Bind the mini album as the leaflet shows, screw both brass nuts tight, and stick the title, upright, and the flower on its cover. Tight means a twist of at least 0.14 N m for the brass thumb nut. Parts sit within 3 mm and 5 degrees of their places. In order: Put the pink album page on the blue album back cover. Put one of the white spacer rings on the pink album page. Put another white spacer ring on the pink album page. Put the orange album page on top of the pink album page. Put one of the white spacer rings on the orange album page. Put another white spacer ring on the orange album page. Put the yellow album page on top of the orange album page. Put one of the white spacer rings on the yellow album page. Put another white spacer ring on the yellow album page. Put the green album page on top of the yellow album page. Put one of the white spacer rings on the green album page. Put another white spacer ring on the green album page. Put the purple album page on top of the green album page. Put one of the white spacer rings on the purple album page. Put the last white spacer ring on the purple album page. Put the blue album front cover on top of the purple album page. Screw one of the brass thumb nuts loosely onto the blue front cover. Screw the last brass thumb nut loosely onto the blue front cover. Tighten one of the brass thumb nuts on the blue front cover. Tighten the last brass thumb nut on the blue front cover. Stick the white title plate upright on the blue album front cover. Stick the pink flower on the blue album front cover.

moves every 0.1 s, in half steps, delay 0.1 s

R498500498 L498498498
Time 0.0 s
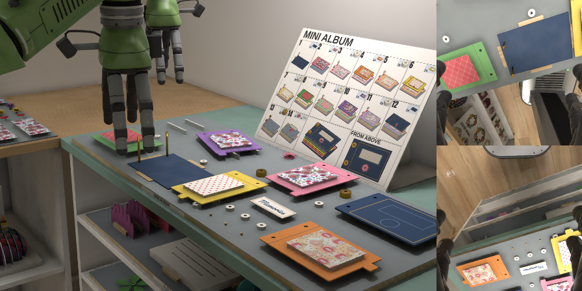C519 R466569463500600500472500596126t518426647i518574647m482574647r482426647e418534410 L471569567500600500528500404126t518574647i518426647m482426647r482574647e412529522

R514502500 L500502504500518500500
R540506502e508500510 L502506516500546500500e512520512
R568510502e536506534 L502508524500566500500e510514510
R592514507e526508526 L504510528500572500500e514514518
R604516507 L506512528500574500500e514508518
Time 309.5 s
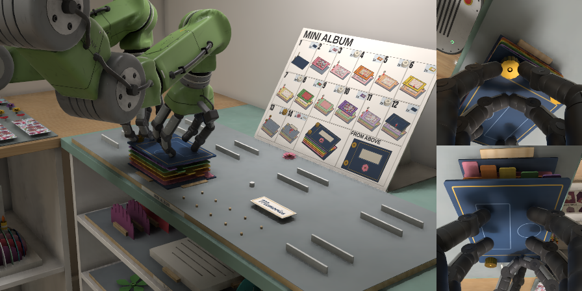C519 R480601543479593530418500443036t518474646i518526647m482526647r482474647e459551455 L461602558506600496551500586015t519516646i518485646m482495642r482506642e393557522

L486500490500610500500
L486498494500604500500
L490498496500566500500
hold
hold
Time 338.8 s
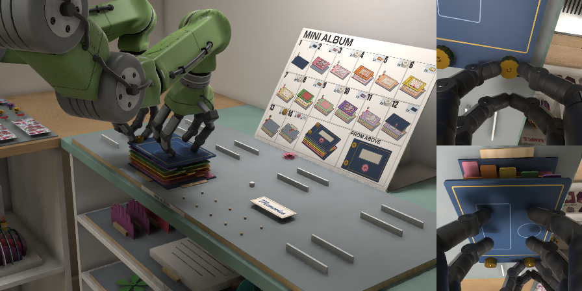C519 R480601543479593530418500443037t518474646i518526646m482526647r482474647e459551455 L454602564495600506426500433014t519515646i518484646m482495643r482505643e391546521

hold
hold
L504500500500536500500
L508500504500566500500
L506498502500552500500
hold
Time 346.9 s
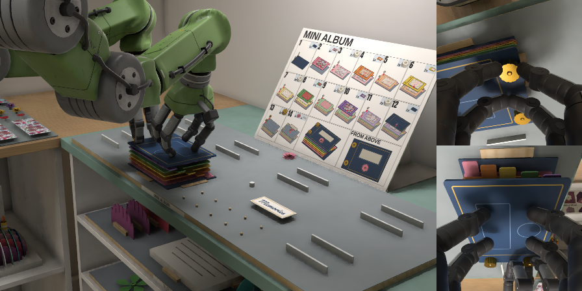C519 R480601542479593530418500443036t519474646i518526647m482526647r482474647e459551455 L461603562506600502470500596013t519514645i518485645m482495641r482505641e392554522

Le502510502
Ri500503501 L506498498500506498500
hold
hold
L506496498500514500500
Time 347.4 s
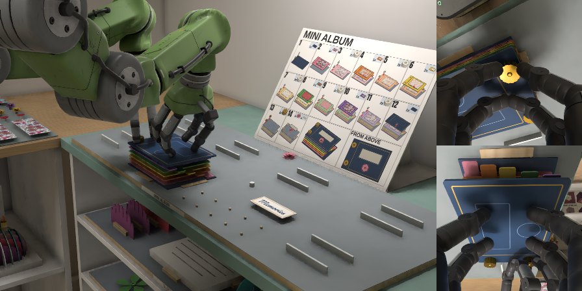C519 R480601542479593530418500443036t519474646i518526646m482526647r482474647e459551455 L461603561507600501486500599013t519514645i518486645m482495641r482505641e392555522

L506496496500526500500
L506496496500522498500
hold
Ri500504501
hold
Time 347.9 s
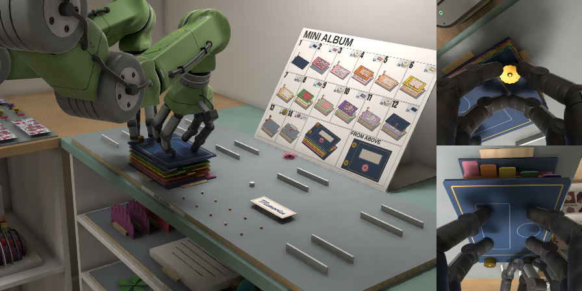C519 R480601542479593530418500443036t519474646i518526646m482526647r482474647e459551455 L461603561507600500498500600012t520514645i518486645m482495641r482505641e392555522

Lt499480491i501528486m500520489r500480489
Lt500493498i500510497m500507497r500493497
Lt500501500i500499500m500499500r500501500
hold
Rt499500501i500504502 Lt499501499i500499499m500499499r500501499
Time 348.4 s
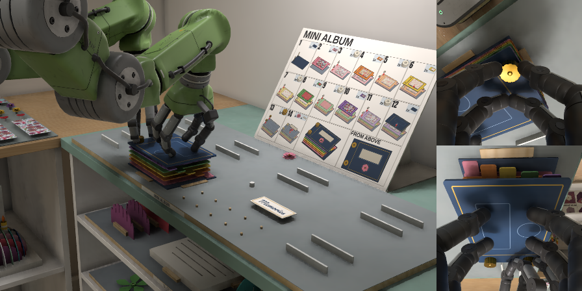C519 R480601542479593530418500443036t519474646i518526646m482526647r482474647e459551455 L461602561507600500498500600015t521516646i518485646m482494642r482506642e392555522

Lt499501499i500499499m500498499r500501499
Lt499505500i500495500m500493501r500507501
L500500498t499507500i500493500m500489503r500512503
R498504498i500503501 Lt499506501i500494501m500488504r500513504
Rt500500499 Lt499502501i500497501m500490504r500510504
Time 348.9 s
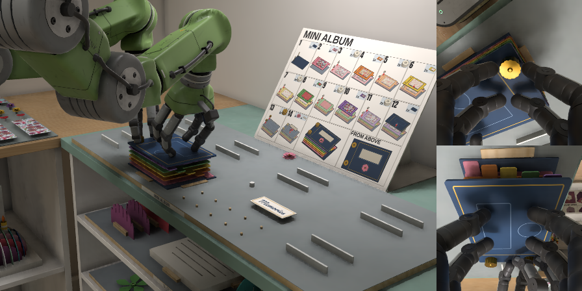C519 R481601543479593530418500443037t518474647i518527647m482526647r482474647e459551455 L462602561507600500498501600026t519521646i518480645m482488643r482512643e393555522

Lr500506502
Lm500496501
Lr500502500
hold
Ri500502501
R500502496t501502500i500498500m500497500r500503500 L498496500
R506484490i500496499m500496499r500504499 L498478500
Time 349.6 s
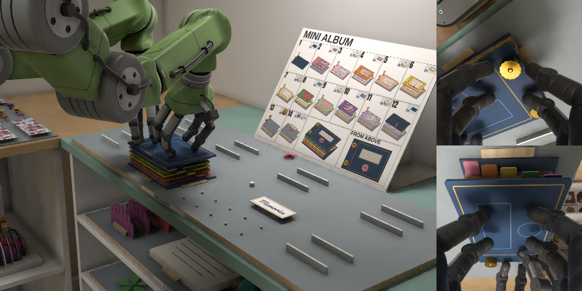C519 R481601543479593530418500443037t518474646i518527647m482526647r482474647e459551455 L462602561507600500498501600031t518523647i518476646m482477646r482523646e393555522

R516468480498500498500t500506498i500489497m500490497r500510497 L498460504
R540466458492500494500t500511497i500482495m500483495r500517495 L492452530502500502500
R562480434484500490500t500513495i500480493m500481493r500519493 L482460560
R575492422482500488500t500498501i500502501m500503501r500497501 L475476582500500504500
R577498423480500486500t500493503i500512504m500512504r500488504 L473490594
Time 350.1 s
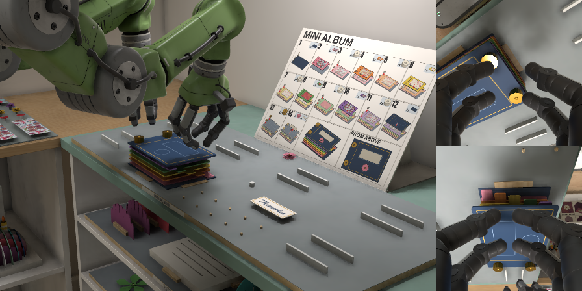C519 R491595532484596524418500443006t519487643i518508641m482508641r482492641e460548454 L460593569506600500498500600031t518523647i518476646m482477646r482523646e396552524

R579498423480500486500 L471498600500500504500
R579500421480500488500 L469500602502500504500
R577500421480500488500 L469500602502500504500
R575504420480500486500 L469498600502500504500
R575516420482500488500 L469500600502500504500
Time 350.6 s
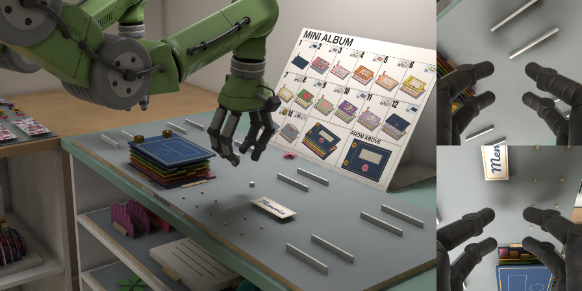C519 R512596511494600508418500443028t519478646i518522646m482522646r482478646e461545452 L452593596503600499499501600031t518523647i518476646m482477646r482523646e405551535

R572528426486500490500 L471504600502500504500
R556536440 L473514598504500504500
R540534458 L473526590504500504500
R520522476 L478530570
L484528550
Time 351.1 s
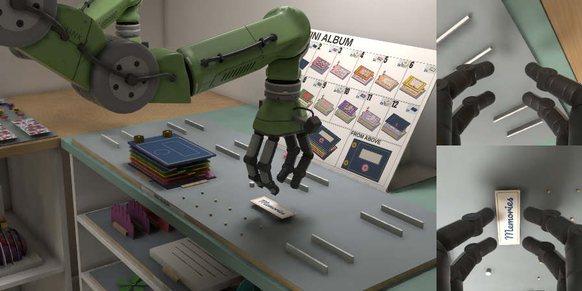C519 R527603496499600500418500443029t519478646i518522646m482522646r482478646e464546451 L445597621500600499498501600031t518523647i518477646m482477646r482523646e411549553

L490516524
L496504506
hold
hold
hold
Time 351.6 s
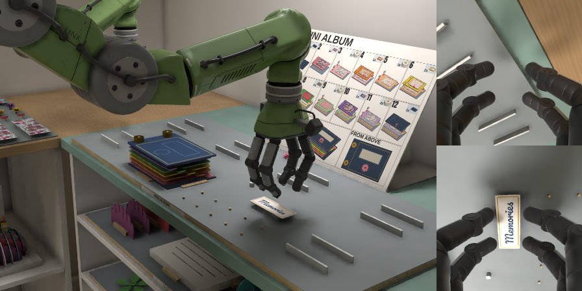C519 R527603495500600500418500443029t519478646i518522646m482522646r482478646e464546451 L443600626500600500498500600031t518523647i518477646m482477646r482523646e411549557

hold
R500500500 L502500498
hold
R500500498
hold
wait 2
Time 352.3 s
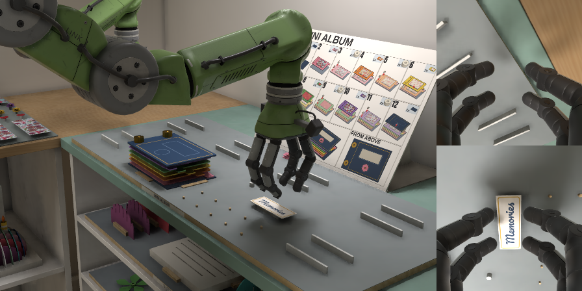C519 R527604495500600500418500443029t519478646i518522646m482522646r482478646e464546451 L444600626500600500498500600031t518523647i518477646m482477646r482523646e411550557

R500516498
R500530498
R498534498500498500500
R498528498
R498526498
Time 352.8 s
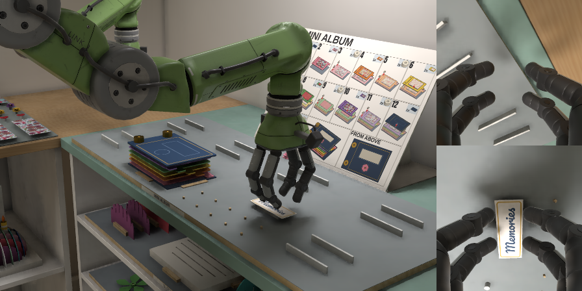C519 R527610495500600500418499443029t519478646i518522646m482522646r482478646e464548451 L444600626500600500498500600031t518523647i518477646m482477646r482523646e412550557

R500522498
R500512498
Re498492498 Le500510502
hold
hold
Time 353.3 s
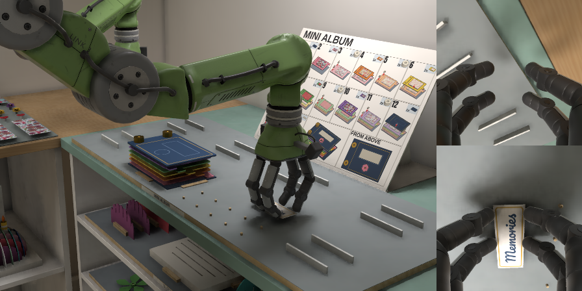C519 R527613495500600500418500443029t519478646i518522646m482522646r482478646e464549451 L444600626500600500499500600031t518523647i518477646m482477646r482523646e412550557

hold
hold
Rt500502500i500497500m500498500r500502500
Rt500505500i500495500m500495500r500504500
hold
Rt500505500i500495500m500495500r500504500
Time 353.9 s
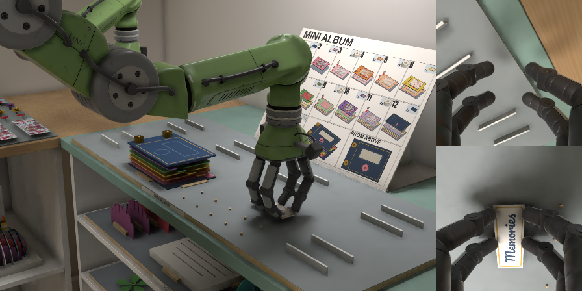C519 R527613495500600500418500443024t519481646i518520647m482520647r482480646e464549451 L444600626500600500498500600031t518523647i518477646m482477646r482523646e412551557

Rt500505500i500495500m500501500r500505500
Rt500505500i500495500
Rt500505500i500499500r500499500
Rt500505498i500490496m500490497r500508497
Rt500511495i500481492m500480493r500517493
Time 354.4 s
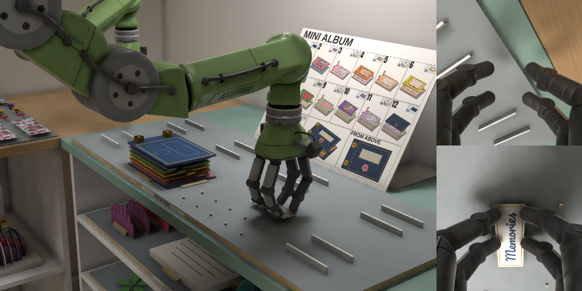C519 R527613496500600500418500443017t519486647i518519647m482520647r482482647e464549451 L444600626500600500498500600031t518523647i518477646m482477646r482523646e412551557

Rt500516492i500473488m500474489r500525489
Ri500473488
R498502498498500498500t500517492
R498500500488500492500
R496498504478500486500
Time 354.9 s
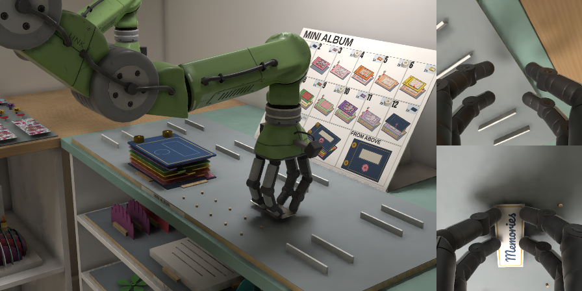C519 R527613496501600498418500443017t519485647i518518647m482518646r482482647e464549451 L444600626500600500498500600031t518523647i518477646m482477646r482523646e412551557

R494496504474500482500
R494496506474500480500
R494496506476500482500
R494498504476500484500
R494498502478500484500
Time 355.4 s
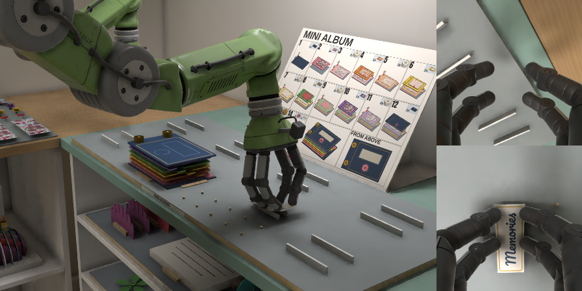C519 R526611497517596476418500443017t519485647i518518647m482519647r482482647e464548454 L444600626500600500498500600031t518523647i518477646m482477646r482523646e412551557

R494498502480500486500
R496498500486500490500
R498496498492500496500
R498494498
R498490498
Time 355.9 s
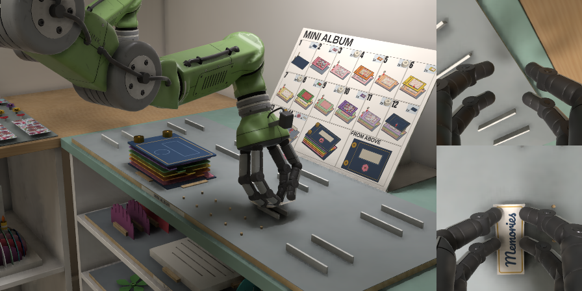C519 R526610497525590464418500443017t519485647i518518647m482519647r482482647e464547458 L444600626500600500498500600031t518523647i518477646m482477646r482523646e412551557

R498486498
R500484496
R502482496510500506500
R504482492520500512500
R504482488528500520500
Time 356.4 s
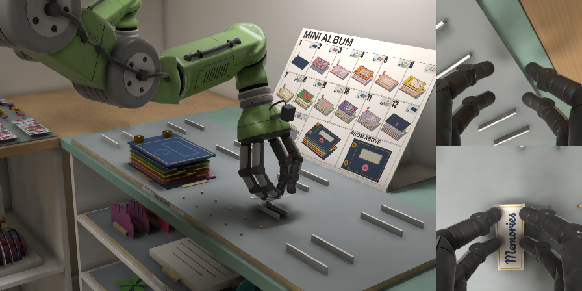C519 R526606497522592469418500443017t519485647i518518647m482519647r482482647e464546457 L444600626500600500498500600031t518523647i518477646m482477646r482523646e412551557

R506480486534502526500
R508480488538500528500
R508482490538500524500
R504488492524500516500
hold
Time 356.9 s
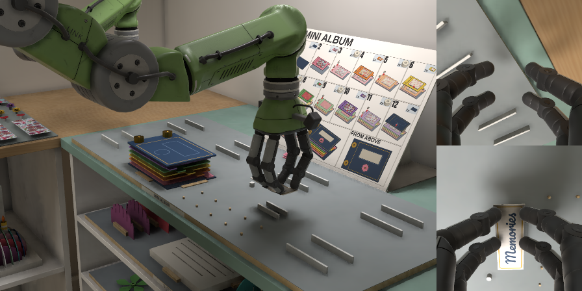C519 R527602496502600499418500443017t519485647i518518647m482519647r482482647e464545451 L444600626500600500498500600031t518523647i518477646m482477646r482523646e412551557

hold
hold
R494478504t500513494i500478491m500479492r500520492
R484458514t500510495i500482493m500483494r500516494
R462460540t500508496i500485494m500486495r500513495
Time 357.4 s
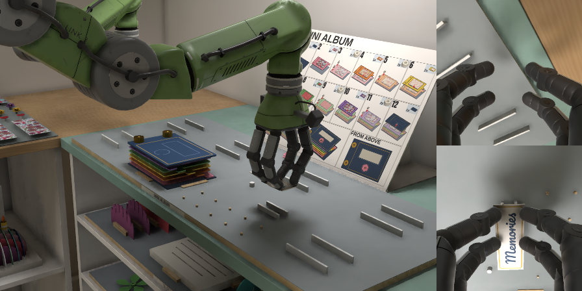C519 R526599496500600500418500443017t519485647i518518647m482518647r482482647e464545451 L444600626500600500498500600031t518523647i518477646m482477646r482523646e412551557

R440476566t500507497i500488495m500489496r500511496e494488512
R427490580t500506498i500489496m500490497r500509497
R425498582t500505498i500490497m500491497r500508497
R425500584i500491497m500492497r500507497
R425500584502502502500t500504498i500492497m500493497
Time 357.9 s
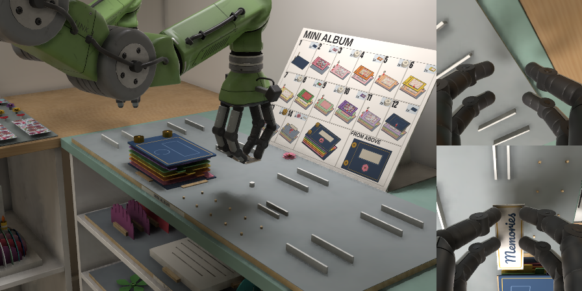C519 R510594515501600499418500443017t519485647i518518647m482518647r482482647e463543455 L444600626500600500498500600031t518523647i518477646m482477646r482523646e412550557

R425500584m500493498r500506498
R423500581t500504499i500493498m500494498
R423502581
R427504580t500504499
R440508568r500506498
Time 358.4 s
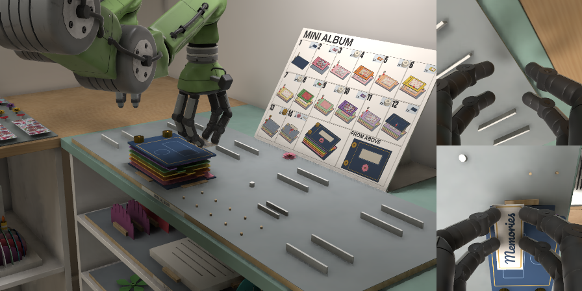C519 R490595537500600499418500443017t519484647i518518647m482518647r482481647e462543465 L444600626500600500498500600031t518523647i518477646m482477646r482523646e412550557

R458508548
R478504524m500495498
R492500506
Ri500494498
R500498498502500500500
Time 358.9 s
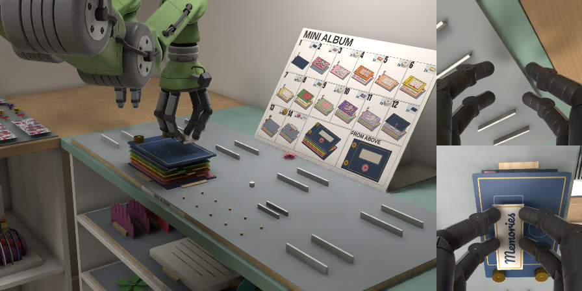C519 R483596546500600499418500443017t519484647i518518647m482518646r482481647e462543473 L444600626500600500498500600031t518523647i518477646m482477646r482523646e412550557

R500502498
R500512498
R500522498500502500500
R500522496
R500516496502502500500
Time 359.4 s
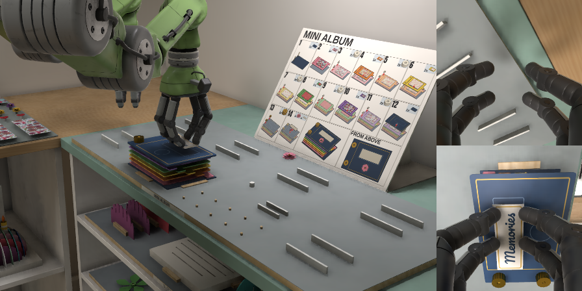C519 R483600546500600500417500444017t519484647i518518647m482518646r482481647e462545473 L444600626500600500498500600031t518523647i518477646m482477646r482523646e412550557

R500514496
R500512498
hold
hold
hold
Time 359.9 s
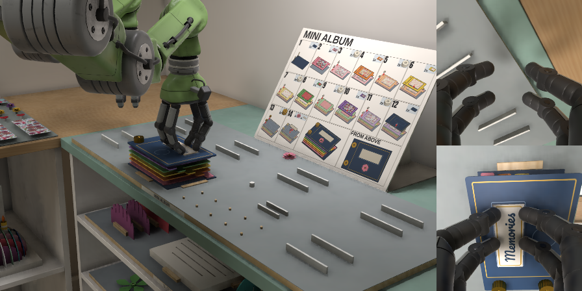C519 R483603546500600500417500445017t519484647i518518647m482518646r482482647e461546472 L444600626500600500498500600031t518523647i518477646m482477646r482523646e412550557

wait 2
R500500498500500500500t500502499i500495498m500496499r500504499
Rt500498499i500500499m500500499r500500499
Rt500492500i500505500m500505500r500495500
Rt500491500i500507500m500507500r500494500
Ri500507500r500494500
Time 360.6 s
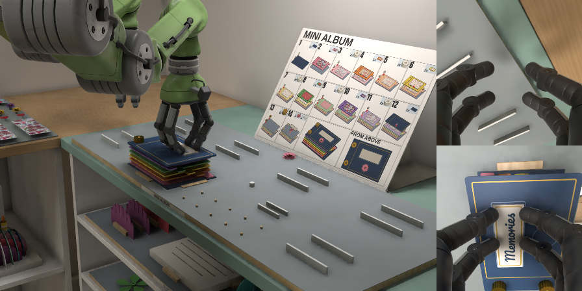C519 R483603546500600500417500444023t519480646i518519646m482520646r482480646e462546472 L444600626500600500498500600031t518523647i518477646m482477646r482523646e412550557

R500498496i500506500
Rr500498500
Ri500501500
hold
Ri500499500
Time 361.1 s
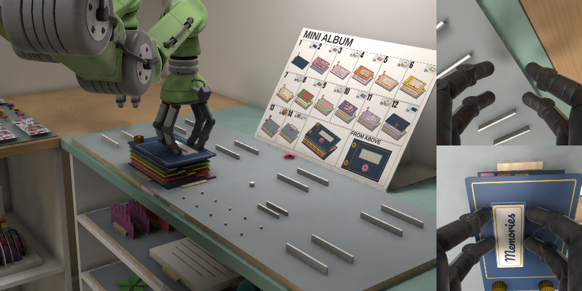C519 R483603546500600500417500445035t519475646i518526647m482525646r482475646e461546472 L444600626500600500498500600031t518523647i518477646m482477646r482523646e412550557

hold
hold
hold
hold
hold
hold
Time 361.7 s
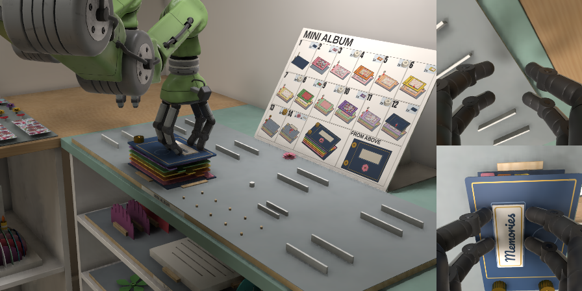C519 R483603546500600500417500445034t519475646i518525647m482525646r482475646e462546472 L444600626500600500498500600031t518523647i518477646m482477646r482523646e412550557

R498498496
hold
hold
hold
R500494498
R500488498
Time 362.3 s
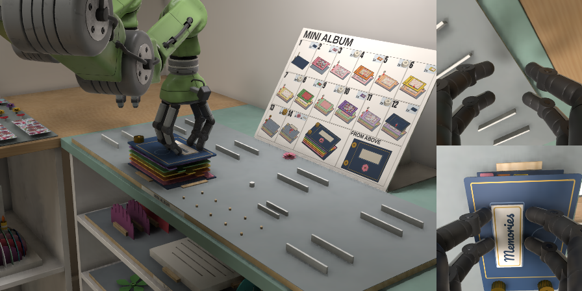C519 R483602546500600500417500445034t519475646i518525647m482525646r482475646e461546472 L444600626500600500498500600031t518523647i518477646m482477646r482523646e412550557

R500484498
R500482496
hold
hold
R500498498
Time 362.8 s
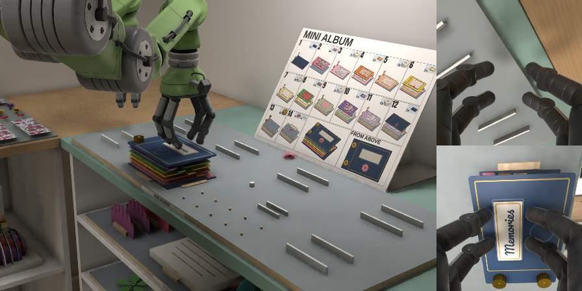C519 R483599546500600500417500445034t519475646i518525647m482525646r482475646e461545472 L444600626500600500498500600031t518523647i518477646m482477646r482523646e412550557

hold
Rt500502500i500497500m500498500r500502500
Rt500508500i500492500m500492500r500508500
Rt500512500i500488500m500488500r500511500
Rt500511500i500488500m500488500r500512500
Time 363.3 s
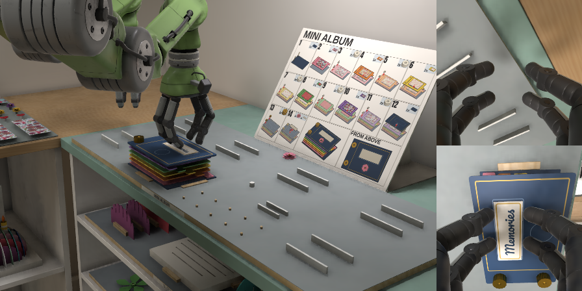C519 R483599546500600500417500445025t519480646i518521647m482521647r482479646e462545472 L444600626500600500498500600031t518523647i518477646m482477646r482523646e412550557

Rt500502499i500496499m500496499r500504499
Rt500506497i500490496m500490496r500510496
Rt500502500i500498500m500498500r500503500
Rt500505499i500494498m500494498r500506498
Rt500507498i500490496m500490496r500510496
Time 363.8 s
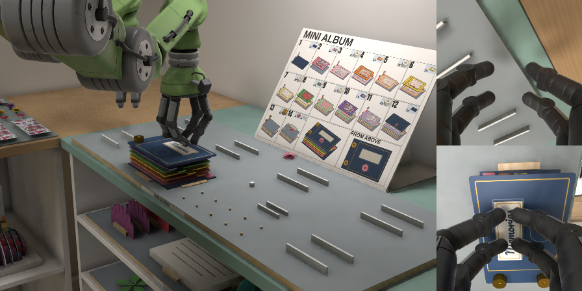C519 R483599546500600500417500445004t519490645i518510645m482510645r482490645e462545472 L444600626500600500498500600031t518523647i518477646m482477646r482523646e412550557

Rt500499501i500501501m500501501r500499501
R498500498t500500501i500499500m500499500r500501500
R498508498t500497502i500505503m500504503r500496503
R498516498m500503502
R498516498
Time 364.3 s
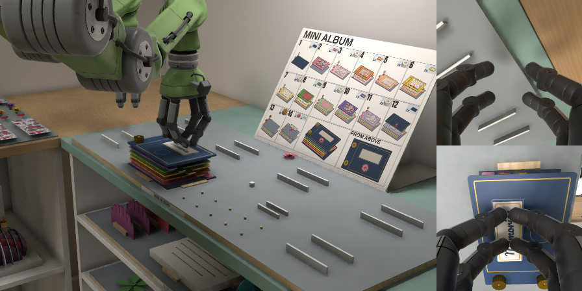C519 R483600546500600500417500444002t519490646i518508645m482509646r482491645e461545472 L444600626500600500498500600031t518523647i518477646m482477646r482523646e412550557

R498510504
R492504510
R486502514
R484502518r500499500
R484502520i500501500m500501500
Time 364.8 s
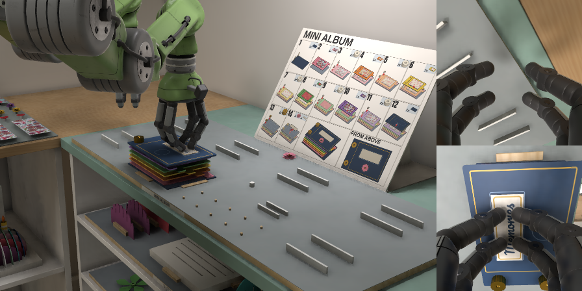C519 R481602549500600500417500445005t519489646i518510646m482510646r482490646e461546474 L444600626500600500498500600031t518523647i518477646m482477646r482523646e412550557

R484502518
R486502516
R490498510
R496494502
R500488498
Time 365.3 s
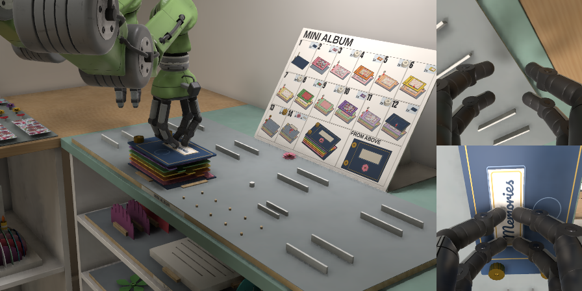C519 R478602554500600500417500444005t519490646i518511646m482511646r482489646e461545478 L444600626500600500498500600031t518523647i518477646m482477646r482523646e412550557

R500480498
R500474496
R500472496
R500482498
hold
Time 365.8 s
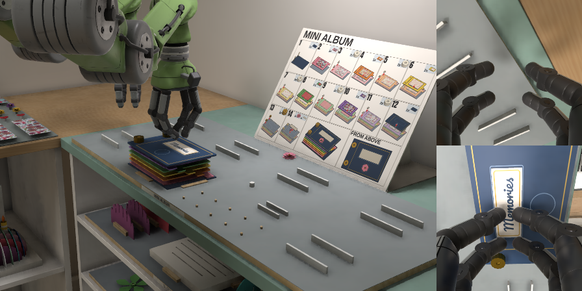C519 R478597554500600500417500445006t519489646i518511646m482511646r482489646e461543478 L444600626500600500498500600031t518523647i518477646m482477646r482523646e412550557

hold
hold
R500472496t500497500i500503500m500503500r500497500 L500470496
R500442496t500491500i500509500m500509500r500491500 L500442496
R500420496t500486500i500514500m500514500r500486500e502458508 L500420498e504486508
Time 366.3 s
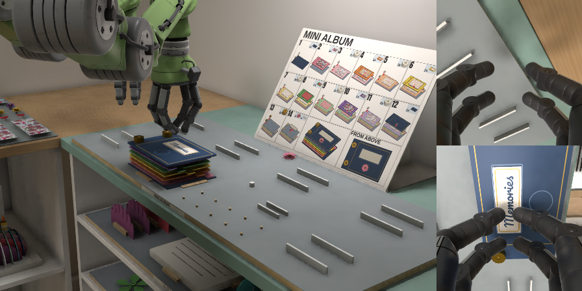C519 R478593554500600500417500445008t519488647i518512646m482512646r482488646e461542479 L444596626500600500498500600031t518523647i518477646m482477646r482523646e412550557

R500412496t500486500i500515500m500515500r500485500 L500412498
R500406498i500510500m500510500 L500408500
R502408500498498500500 L500412498
R518418504498486500500r500498500 L498432498
R540436508500470500500 L498456498
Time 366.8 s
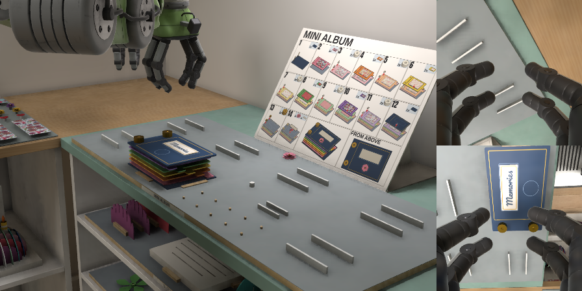C519 R478570554500600500418500443039t519473647i518527646m482527646r482472646e462530481 L444574626500600501498499600031t518523647i518477646m482477646r482523646e413540560

R566462516500448500500 L500480496
R588486525500432500500
R600496527500424500500
R602498527500422500500
R600498527502422498500
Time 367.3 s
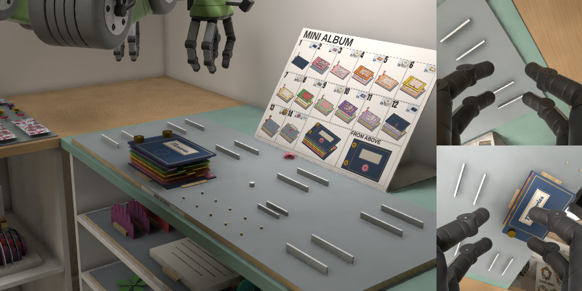C519 R499563560499600499459499409039t519472647i518528646m482528646r482472646e470519489 L444571626500600500498500600031t518523647i518477646m482477646r482523646e413536561

R598500527504422498500
R596506525504422498500e556482540
R592514523502426498500e556492540 Le496462492
R586536523502448498500
R578554521504472498500e550506530
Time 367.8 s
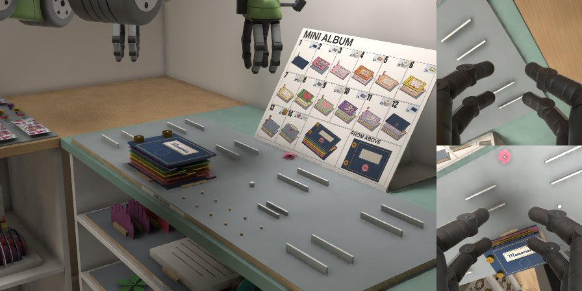C519 R524565567499600499526499403040t519472647i518528646m482528646r482472646e485511500 L444570626500600500498500600031t518523647i518477646m482477646r482523646e413533560

R558568512e538526522 Le502508504
R538556510
R518530504504500498500
R504510498
hold
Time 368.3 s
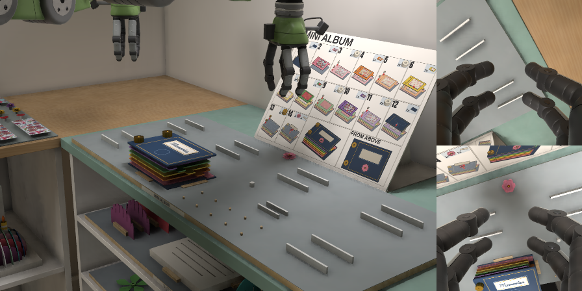C519 R536578570499600500534500406040t519472647i518528646m482528646r482472646e494513505 L444571626500600500498500600031t518523647i518477646m482477646r482523646e412532559

hold
hold
R500500498
R500502498 L500502498
R498512496e502512504 L500512498e502510502
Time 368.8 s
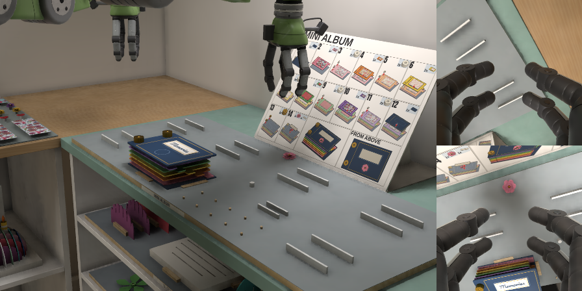C519 R536578570500600500533500406040t519472647i518528646m482528646r482472646e493514505 L444571626500600500498500600031t518523647i518477646m482477646r482523646e412532559

R498526496e502528502 L498526496e502524502
R498542496e502540504 L498540496e502540502
R500552496e502546504 L500550498e502552504
R500556496e502550502 L500556498e502556504
R500550498e502548502 L500550498e502552502
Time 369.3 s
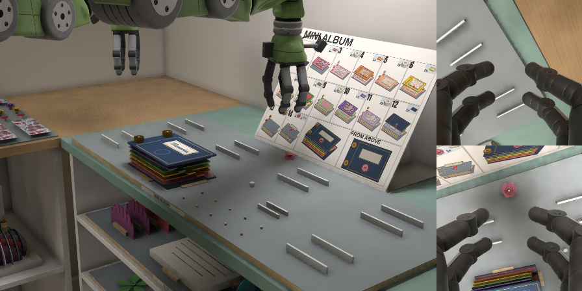C519 R536589570500600500533500406040t519472647i518528646m482528646r482472646e494522505 L444581626500600500498500600031t518523647i518477646m482477646r482523646e412540559

R498546498e502546502 L500546496e502548502
R498542496e502544502 L500542496e502546502
R498544494e502544502 L498544496e502546502
R498542496e502542502 L498542496e502544504
R498542496e502540504 L500540498e502542504
